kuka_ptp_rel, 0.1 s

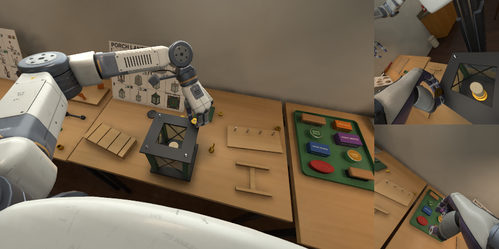R joints 86 101 -77 131 76 -65 35, 416 -407 1107, 0 0 -100, 100 -2 0, 22, tips 15 21 124, 15 73 125, 6 43 74, -10 40 66, -21 40 59. L joints 78 35 -86 93 116 -76 -76, 464 73 984, 0 0 -100, 62 79 0, 16, tips 21 -32 124, 23 -64 125, 6 -62 124, -10 -40 60, -21 -39 55. Torso joints 754. Base. Head 14 55. Camera 120 17 1454, 56 14 -82, 24 -97 0

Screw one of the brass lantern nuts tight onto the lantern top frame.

R: GRIP(22.1)
L: PTP_REL {A1 -0.05, A2 -1.39, A3 0.13, A4 -1.60, A5 0.31, A6 -2.65, A7 -3.55}
L: GRIP(1.0)
L: SET_thumb({thumb_x -1.1, thumb_y -0.8, thumb_z -0.7})
L: SET_ring({ring_x 0.1, ring_y -0.4, ring_z -1.9})
L: SET_little({little_x -0.2, little_y -0.5, little_z -0.9})
